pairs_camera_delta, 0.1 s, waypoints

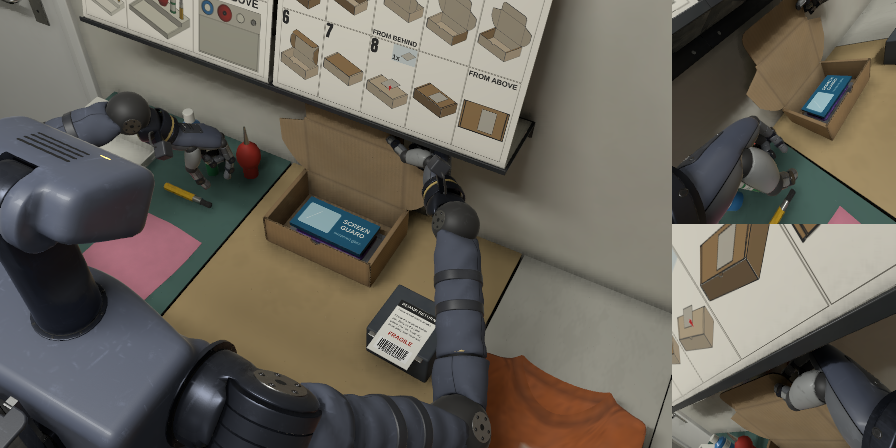R 104 -149 1290, -73 -36 58, 63 -68 38, 0, tips 15 40 123, 17 52 124, 7 45 63, -10 41 56, -22 42 51. L -226 -88 1409, 14 70 70, -86 44 -26, 16, tips 15 -25 124, 15 -68 125, 7 -43 74, -10 -40 66, -21 -39 60. Base. Camera 1135, -2 -65 -76

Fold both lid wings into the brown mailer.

R: position x=-6 y=+7 z=-4 rotation rx=+11.6 ry=+5.6 rz=-8.0 grip=+1 thumb thumb_x=+3 thumb_y=+21 thumb_z=-9 index index_x=+5 index_y=-21 index_z=-11 middle middle_x=+0 middle_y=+0 middle_z=+0 ring ring_x=+0 ring_y=+2 ring_z=-1 little little_x=+1 little_y=-1 little_z=+0 | L: position x=+0 y=+0 z=+0 grip=+1 thumb thumb_x=+0 thumb_y=+0 thumb_z=+0 index index_x=+0 index_y=+0 index_z=+0 middle middle_x=+0 middle_y=+0 middle_z=+0 ring ring_x=+0 ring_y=+0 ring_z=-1 little little_x=+0 little_y=+0 little_z=+0 | base forward=+0 left=+0 turn_left=+0.0
